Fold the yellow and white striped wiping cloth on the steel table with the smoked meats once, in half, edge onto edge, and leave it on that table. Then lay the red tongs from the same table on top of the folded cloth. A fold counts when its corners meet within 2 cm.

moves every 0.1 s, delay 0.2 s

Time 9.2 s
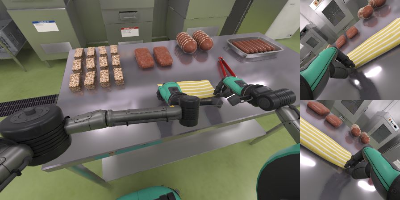C550 R581602347495594533485466593000t515541625i523550625m504551625r487547622l473549610e608581229 L525602338495594534515534407000t515459625i523448626m504448625r487453622l472451610e448563279

R500497497t500467501i500536501m500533501r498540501l498536500 L500497497t500519500i499481500m500479501r498475500l499478501
R500494495t501459500i500535500m500536500r499536499l502536497 L500494495t501524500i499483499m500483500r500479501l501478500
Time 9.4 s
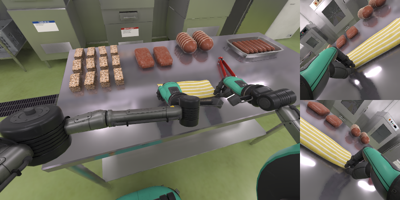C550 R581602347495594533485466593000t514541624i522552626m504553625r487550623l471552610e608581228 L525602338495594534515534407000t514458624i522447626m504448625r487451622l471449610e448563279

R501491495t500469499i498522499r502521497l504521497 L501492494t500521501i499482499m500486500r501489499
R503483497500502501500t500484498i498512498m500512499r502509498l503509497 L501489495t500509500i500491499r501493499l502492499
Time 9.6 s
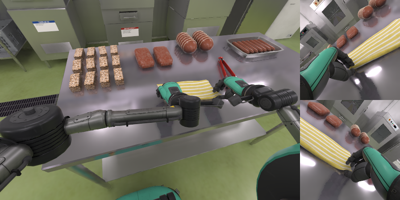C550 R581601346495594533485466593019t515532625i523565628m504566627r485570625l468569612e608581228 L525602337495594534515534407006t515462624i522442626m504439626r487441622l470438611e447563279

R504476500500505501500t500495499m500504499l501505498 L500487497i500496500
R504474504498511502500t500499500 L498484498
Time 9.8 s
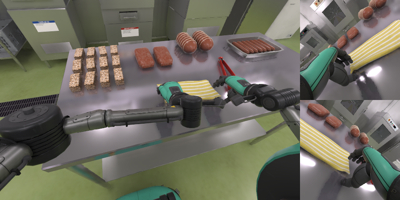C550 R581599345495594533485466593070t515503625i522587627m504590626r486590622l472590609e608581227 L525600336495594534515534407039t515481624i521427625m504427625r487429622l472425610e447563279

R504477507497516502500 L496482499499499500500
R506481509497519503500 L496481498498499500500
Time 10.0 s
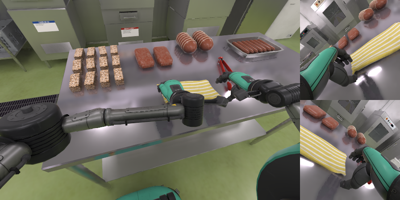C550 R582595345495594534488466593076t515501624i521591626m504592626r487592622l472592608e609581228 L526597335495594534515534407042t515481624i521425625m504425625r487426621l472423610e447562280

R507484511497519503500l500499500 L496481498497499500500e497491504
R508485513496519502500 L494482498e494485506
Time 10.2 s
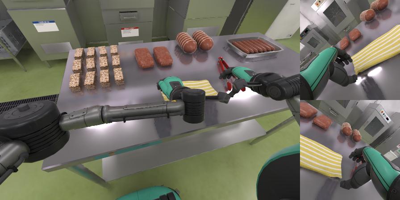C550 R583589347498595531503469595076t515501624i521592626m504592625r487592622l472594607e609582233 L524593335495594533516533407042t515482624i521425626m504425626r487425621l473422610e447561280

R508487515496519502500l500499501 L493483497498500500500e492480506
R509489517497519502500l501499501 L492483498497500499500e491478506
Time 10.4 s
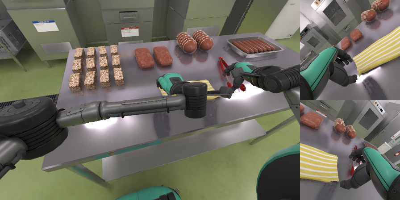C550 R585586349500596529517471594076t515501624i521592626m504592625r487593622l472593607e609583238 L524589335495595531516531406042t515482624i521425626m504425626r487425621l473422610e446559281

R510491517497519503500 L490484499497499499500e490477506
R511494518497519503500l500501500 L488485500497499500500e489478505
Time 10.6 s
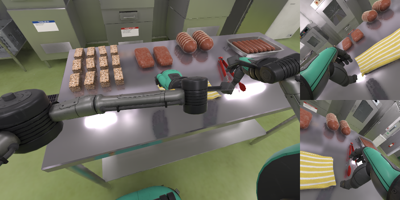C550 R587583353502596526531474592076t515501624i521592626m504592625r487593622l472593608e610581246 L522585334495595530516530406042t515482624i521425626m504425626r487425621l473422610e444555282

R511495519497519503500 L487486500497499500500e488479503
R512495519497519502500 L486485500e487484501
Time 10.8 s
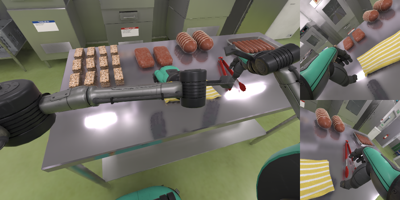C550 R588582355503597525541476588076t515501624i521592626m504592625r487593622l473592608e611579253 L520583334495596528517529406042t515482624i521425626m504425626r487425621l473422610e442550283

R512495518497519502500 L486485499498499500500e487490500
R511497518497519502500 L486485498497500499500
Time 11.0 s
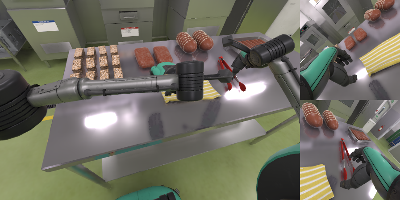C550 R591581359504598522553480582076t515501624i521592626m504592625r487593622l473593608e611577260 L518580334495596526518527405042t515482624i521425626m504425626r487425621l473422610e440546284

R511499517497519503500 L485487499497499499500
R511501517497519503500 L485488499498499500500
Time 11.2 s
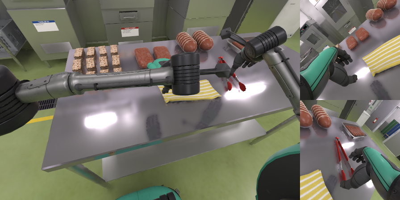C550 R594580364505598518567483572076t515501624i521592626m504592625r487593622l473593608e610574266 L514576333495597525518525405042t515482624i521425626m504425626r487425621l473422610e437544284

R511502518496519503500 L484489500498499500500
R511502518497519502500 L484491500497500500500
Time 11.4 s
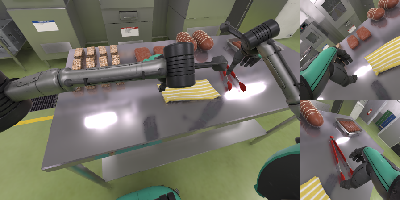C550 R597580367505599515577486562076t515501624i521592626m504592625r487593622l473593608e608573273 L511573333496597523519523405042t515482624i521425626m504425626r487425621l473422610e434543284

R511502519497518502500 L484492500497500500500
R511505519497518503500 L483492500498499500500
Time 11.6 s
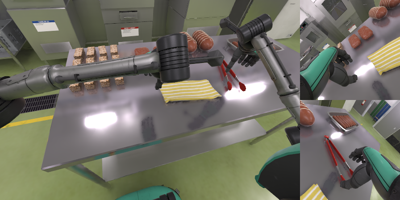C550 R598580370505599512584489554076t515501624i521592626m504592625r487593622l473593608e605572279 L508571333496598522519522404042t515482624i521425626m504425626r487425621l473422610e431542283

R511506519497519503500 L482491500498499499500
R510508518497519502500 L482492500497499499500
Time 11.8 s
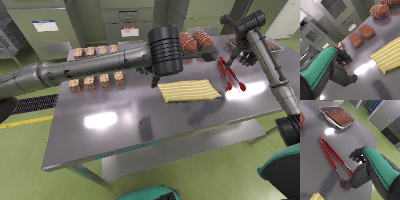C550 R601581374505599509590492542076t515501624i521592626m504592625r487593622l473593608e601570285 L505570333496598519519520404042t515482624i521425626m504425626r487425621l473422610e429542282

R510508516497519502500 L482492500e486495495
R510509515498518502500 L483493500498500500500
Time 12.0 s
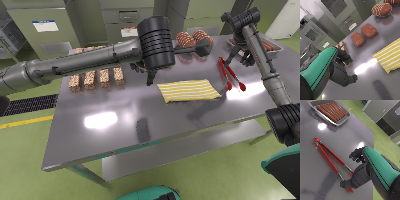C550 R604583379503600505597496526076t515501624i521592626m504592625r487593622l473593608e596569291 L500568333497598518520518404042t515482624i521425626m504425626r487425621l473422610e425542282

R509510513498516502500 L485493500498500500500
R508514511498511501500 L488495499498499500500
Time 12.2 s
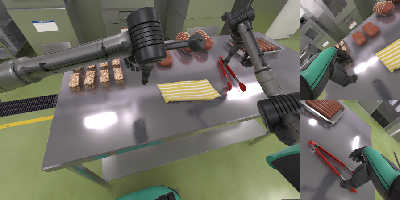C550 R605584381502600503599498516076t515501624i521592626m504592625r487593622l473593608e591566296 L498567333497599516521517404042t515482624i521425626m504425626r487425621l473422610e423541280

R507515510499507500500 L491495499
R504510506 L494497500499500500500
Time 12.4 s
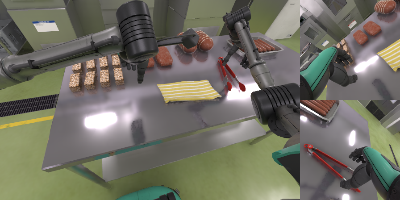C550 R607587384500600501600500503076t515501624i521592626m504592625r487593622l473593608e586563301 L494565333497599515521515403042t515482624i521425626m504425626r487425621l473422610e420541280

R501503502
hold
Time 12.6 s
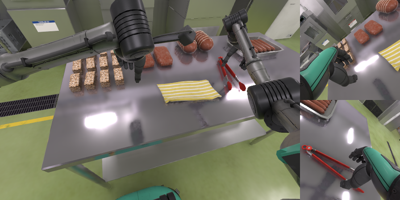C550 R609590387500600499600500497076t515501624i521592626m504592625r487593622l473593608e583560304 L492564333497599514521514403042t515482624i521425626m504425626r487425621l473422610e418540279

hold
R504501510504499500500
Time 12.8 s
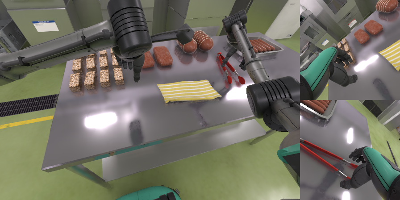C550 R609591387500600499600500497076t515501624i521592626m504592625r487593622l473593608e582560304 L492564333497599514521514403042t515482624i521425626m504425626r487425621l473422610e418540279

R508504520508498500500
R509510524509497500500
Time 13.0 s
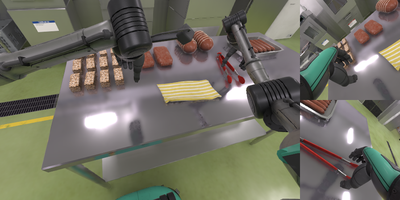C550 R609591388500600500600500497076t515501624i521592626m504592625r487593622l473593608e582560304 L492564333497599514521514403042t515482624i521425626m504425626r487425621l473422610e418540279

R509516523508497500500
R507520515
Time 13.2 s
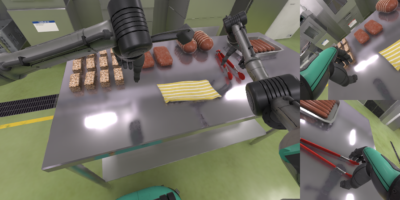C550 R610592391500600505600500499076t515501624i521592626m504592625r487593622l473593608e582559305 L492564333497599514521514403042t515482624i521425626m504425626r487425621l473422610e418540279

R503521507
R501518502501500500500
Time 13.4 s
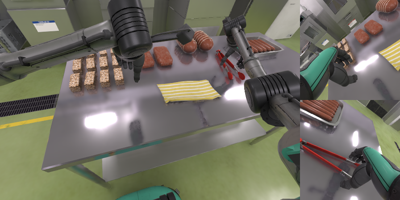C550 R613596397500599511600500501076t515501624i521592626m504592625r487593622l473593608e580557306 L492564333497599514521514403042t515482624i521425626m504425626r487425621l473422610e418540279

R499515500r500499500
R499508500
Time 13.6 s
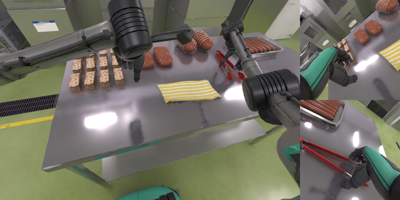C550 R613600398500599511600500501077t515501624i521592626m504593625r487594622l473593608e579557307 L492564333497599514521514403042t515482624i521425626m504425626r487425621l473422610e418540279

L500500500
hold
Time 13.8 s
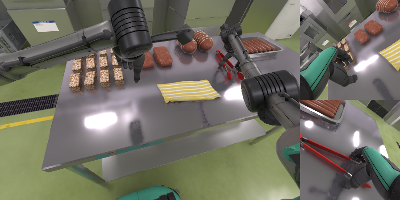C550 R613602398500599512600500501077t515501624i521592626m504593625r487593622l473595607e578557307 L492564333497599514521514403042t515482624i521425626m504425626r487425621l473422610e418540279

R499501500
R500501501501500500500
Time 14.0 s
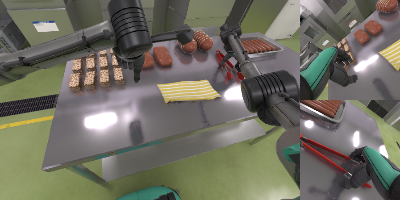C550 R613602398500599512600500501077t515501624i521592626m504593625r487593622l473595607e578557307 L492564333497599514521514403042t515482624i521425626m504425626r487425621l473422610e418540279

R503501504505500501500l498498501
R506500508508499501500
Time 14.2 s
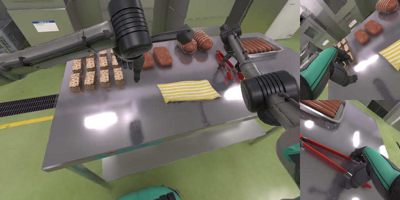C550 R613602398500599512600500502077t515501624i521592626m504593625r487593622l473595607e578557307 L492564333497599514521514403042t515482624i521425626m504425626r487425621l473422610e418540279

R506499511509499501500l499498501
R504498513508499500500
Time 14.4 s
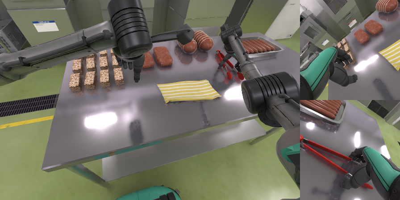C550 R614603400500599516600500502077t515501624i521592626m504593625r487593622l472594607e579558306 L492564333497599514521514403042t515482624i521425626m504425626r487425621l473422610e418540279

R501498512l501500500
R500498509l501501500
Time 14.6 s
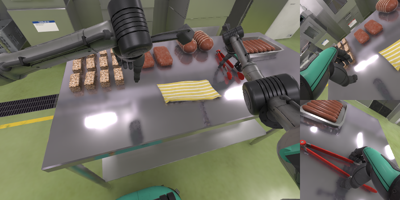C550 R615603402499598522600500503077t515501624i521592626m504593625r487593622l471593608e580559306 L492564333497599514521514403042t515482624i521425626m504425626r487425621l473422610e418540279

R500498505
hold
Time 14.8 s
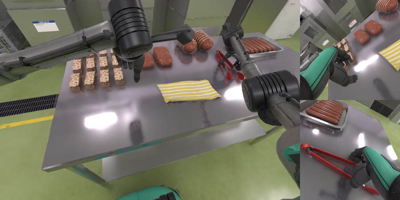C550 R615602405499597524600500503077t515501624i521592626m504593625r487593622l472593608e578557307 L492564333497599514521514403042t515482624i521425626m504425626r487425621l473422610e418540279

hold
hold
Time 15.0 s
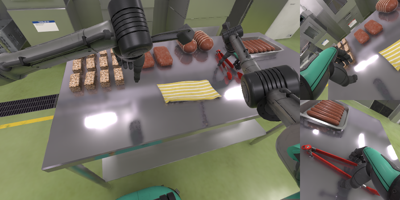C550 R615602406499597524600500503077t515501624i521592626m504593625r487593622l473592608e577555308 L492564333497599514521514403042t515482624i521425626m504425626r487425621l473422610e418540279

Rt500505500i500496500m500495500r500495500l500495501
hold
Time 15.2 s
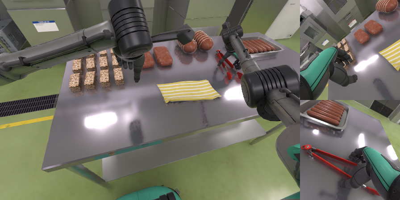C550 R615602406499597524600500503077t515501624i521592626m504593625r487593622l473592608e577555308 L492564333497599514521514403042t515482624i521425626m504425626r487425621l473422610e418540279

Rt500505500i500495500m500495500r500495500l499495500
Rt500505500i500495500m500495500r500495500l499500499
